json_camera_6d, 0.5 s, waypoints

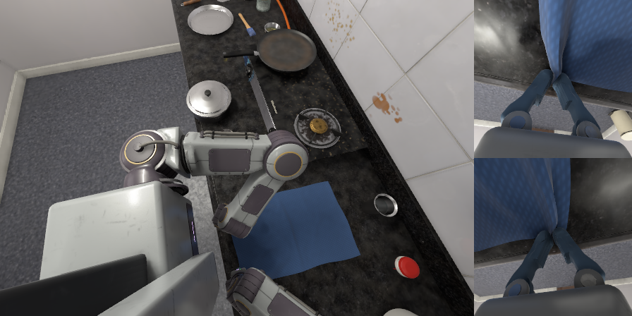R 13 403 621, 0 36 93, 25 90 -35, 1. L -33 232 687, 0 36 93, 25 90 -35, 2. Base. Camera 740, 0 -36 -93
{"right": {"position": [0.013, 0.403, 0.621], "rotation": [0.969, -0.228, 0.090, 0.245, 0.904, -0.350], "gripper": 0.001}, "left": {"position": [-0.033, 0.232, 0.687], "rotation": [0.968, -0.232, 0.091, 0.250, 0.903, -0.350], "gripper": 0.002}, "base": [0.000, 0.000, 0.000]}

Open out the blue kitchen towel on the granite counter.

{"right": {"position": [0.017, 0.419, 0.616], "rotation": [0.969, -0.232, 0.084, 0.247, 0.902, -0.354], "gripper": 0.032}, "left": {"position": [-0.038, 0.217, 0.694], "rotation": [0.969, -0.231, 0.087, 0.247, 0.904, -0.349], "gripper": 0.032}, "base": [0.000, 0.000, 0.000]}
